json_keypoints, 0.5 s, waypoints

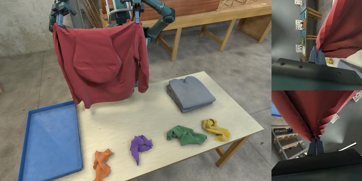R 436 -335 1549, 86 0 -50, 25 87 43, 4. L 431 114 1549, 82 0 -57, -57 0 -82, 4. Base. Camera 1394 40 1938, -71 5 -70, 7 100 0
{"right": {"points": [332.6, -336.0, 1609.8, 433.3, -345.8, 1544.3, 439.3, -325.1, 1554.7]}, "left": {"points": [332.8, 113.1, 1618.0, 424.1, 113.6, 1539.3, 438.1, 113.7, 1559.2]}, "base": [0.0, 0.0, 0.000]}

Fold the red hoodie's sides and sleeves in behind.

{"right": {"points": [332.2, -335.8, 1610.1, 433.6, -344.4, 1545.8, 438.6, -327.0, 1554.5]}, "left": {"points": [332.4, 113.5, 1618.3, 424.9, 114.2, 1541.2, 436.9, 114.2, 1558.5]}, "base": [-0.8, -2.2, -0.038]}
